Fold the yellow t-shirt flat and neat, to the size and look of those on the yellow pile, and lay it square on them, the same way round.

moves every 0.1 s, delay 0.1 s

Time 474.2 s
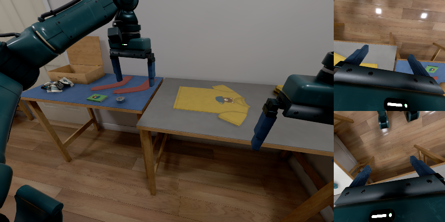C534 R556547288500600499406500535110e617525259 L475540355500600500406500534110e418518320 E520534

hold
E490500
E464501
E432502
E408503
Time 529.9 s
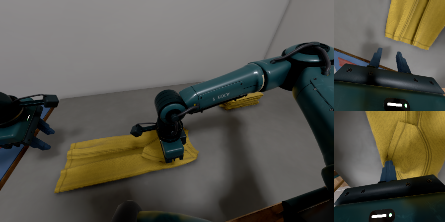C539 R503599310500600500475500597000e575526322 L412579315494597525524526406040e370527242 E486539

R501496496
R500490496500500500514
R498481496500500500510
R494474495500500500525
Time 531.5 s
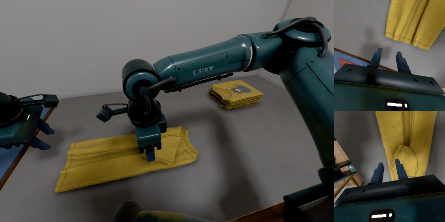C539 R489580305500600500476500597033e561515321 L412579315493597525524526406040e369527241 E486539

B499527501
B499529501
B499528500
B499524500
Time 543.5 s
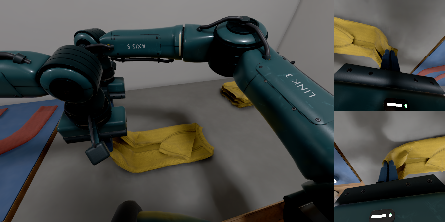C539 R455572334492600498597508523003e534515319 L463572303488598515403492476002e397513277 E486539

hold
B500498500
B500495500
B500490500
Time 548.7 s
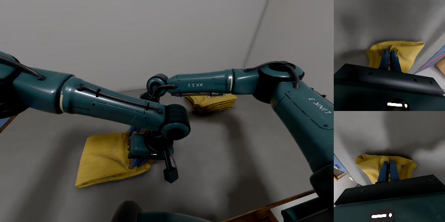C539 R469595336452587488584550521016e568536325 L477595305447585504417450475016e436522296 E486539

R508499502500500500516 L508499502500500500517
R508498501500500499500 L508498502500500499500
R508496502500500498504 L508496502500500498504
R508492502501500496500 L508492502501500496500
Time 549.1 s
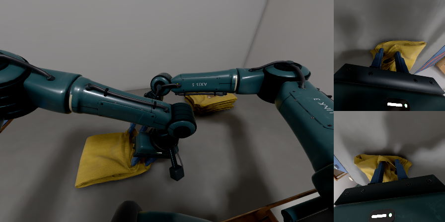C539 R473594337453587488585549521036e571535324 L480594306449586504417451475036e439522296 E486539

R507488502502500493505 L508487502502501494504
R506484501503500490500 L506483501503501490500e486487495
R503481501503500488500 L503480501503501487500
R499479500504500485500 L499479500503501486500
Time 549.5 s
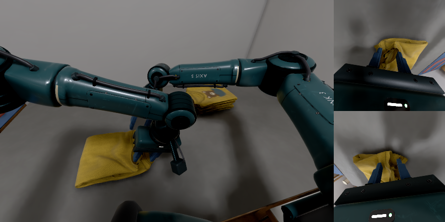C539 R475587338465593492590536522041e567528324 L483587307461592508410464474040e433517294 E486539

R494479498504500484500 L494480499504502485500
R489483496504500484500 L489483498504502484500
R486488496504500484500 L485487497504501484500
R485493496504500485500 L484492496503501485500
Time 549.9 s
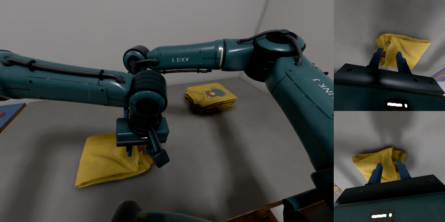C539 R471580336487599497596513524041e552519323 L479580306483598514404487475040e415516289 E486539

R486496496503500487500 L486496497503501487500
R491498497502500492500 L492498498502500492500
R497499499501500497500 L497500499
hold
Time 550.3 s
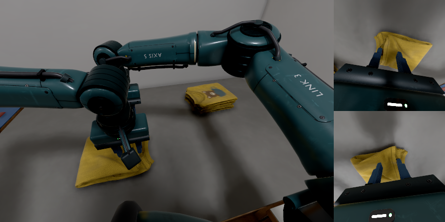C539 R467579335500600501597500524041e542516321 L475579305496598517403500476040e405518284 E486539

hold
hold
hold
R495501499499500500485 L495500499500501500486
R489501498 L489500498
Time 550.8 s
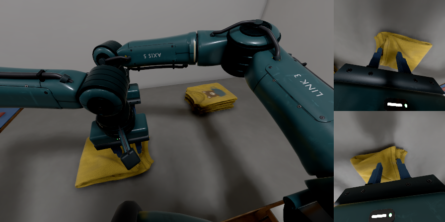C539 R467579335500600501597500524040e540516321 L475579305495599517403499476040e403518283 E486539

R484501496 L484500497
R483500495 L483500496
R482500495 L482500495
R481500496 L481501496
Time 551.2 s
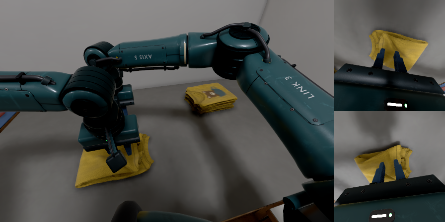C539 R461579334500600500597500524026e533517319 L468579303496599517403500476026e397519279 E486539

R480501495 L480501496e483500485
R480501495 L480501495e483500484
R480502495 L480501495e483503484
R480502495 L480502496e484504484
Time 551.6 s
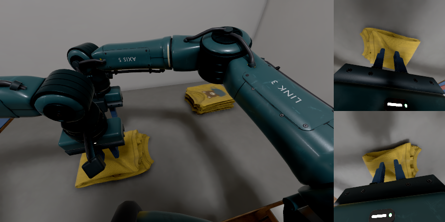C539 R452579332500600500597500524026e525519317 L460579301496599517403500476026e389520272 E486539

R481502495 L480502496e484503483
R481502496 L481502496
R481504496 L481504496
R482506496 L481506496
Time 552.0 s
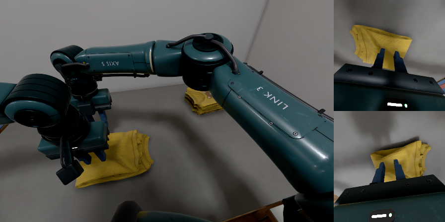C539 R445580330500600500597500524026e518521314 L453580300496599517403500477026e384521267 E486539

R483510496500500500500 L482510496
R484515497 L484514497
R487518498 L487517498
R492519499 L491518498
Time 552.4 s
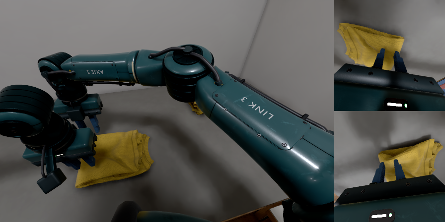C539 R437586328500600500597500524026e509526309 L444585298496599516403500476026e378526259 E486539

R496518499 L495518499
R498517499 L497517499
R499516500 L498516500
R500516500 L499515500
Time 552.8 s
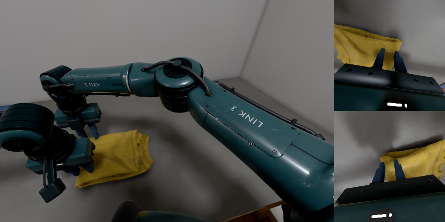C539 R435593328500600500597500524026e507530309 L442593298496599516403500477026e377530258 E486539

R500514500 L500514500
R500512500 L500512500
R500507500 L500507500
hold
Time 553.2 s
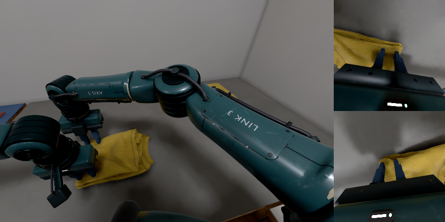C539 R435598328500600500597500524026e507533309 L442598298496599516403500477026e377533259 E486539

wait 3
R500501500 L500501500
R500502500 L500502500
R500503500
R500503500 L500502501
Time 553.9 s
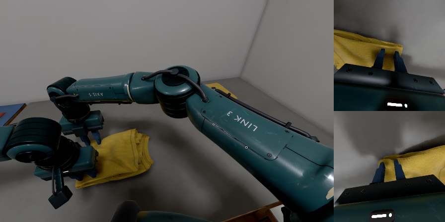C539 R435599328500600500597500524026e507533309 L442599298496599517403500477026e377533259 E486539

R500503500
hold
R500503500 L500502500
hold
L499502500
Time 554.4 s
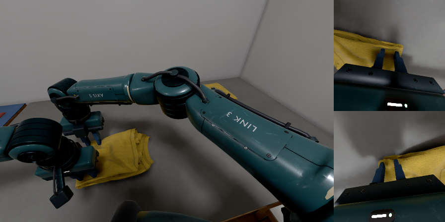C539 R435600328500600500597500524026e507533309 L442599298496599517403500477026e377533259 E486539

R500503500 L499502500
hold
L500502500
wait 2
R500496501 L500495500
R501489501500500500517 L501488500500499500516
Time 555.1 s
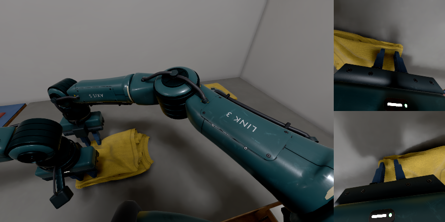C539 R435599328500600500597500524026e507533309 L442599298496599516403500477026e377533259 E486539

R502483501 L502482500
R504480500 L504480501
R505480500 L505480501
R507482501 L507482502
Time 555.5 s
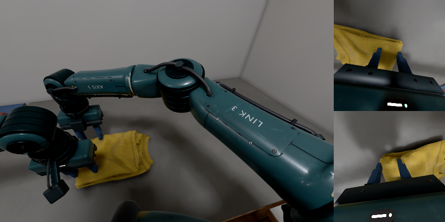C539 R437591328500600500597500524043e509528310 L444591298496599517403500476042e377530259 E486539

R511483502 L512484502
R515484504 L517486504
R521487505 L522487505501500500500
R526489505 L526489506
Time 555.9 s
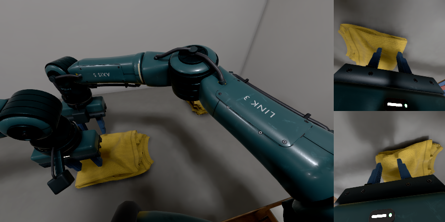C539 R443585330500600500597500524043e516523314 L450584299496598517403500476042e382526266 E486539

R528492505 L528493506501500500500e522489524
R528495506 L528496506
R526498506 L526498506501500500500
R525500506 L525500506
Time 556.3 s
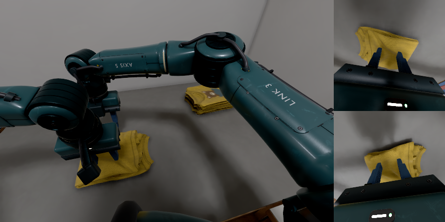C539 R455582332500600500597500524043e529520319 L462582302495598518403500475042e392522275 E486539

R524501505 L524501506501500500500
R523502505 L523502505
R521503505 L521502504
R519503505 L519503504
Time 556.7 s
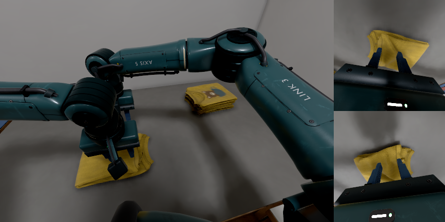C539 R464583334500600500597500524043e538519321 L472583304495598519403500475042e401522283 E486539

R517503504 L517504504501500500500
R514503503 L514504503
R508502502 L509502502
hold
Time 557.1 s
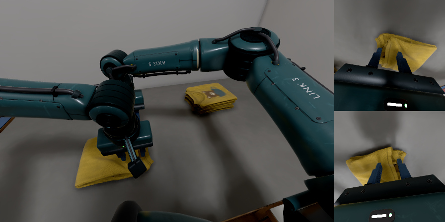C539 R470584335500600500597500524043e544519322 L477584306494598520403500475042e406522286 E486539

L500500500
hold
R500501500 L500501500
R499505500500500501500 L499504500
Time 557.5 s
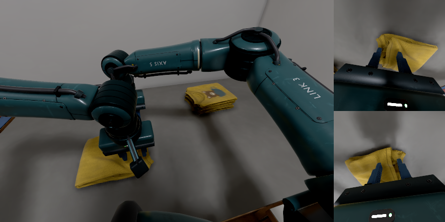C539 R470584335500600500597500524043e544519322 L478584306495598520403500475042e407522287 E486539

R499509500501500502500 L499508500500500501500
R499512500501500502500 L499512500499500502500
R499514500501500503500 L499514500499500503500
R499516499501500503500 L498516500499500503500
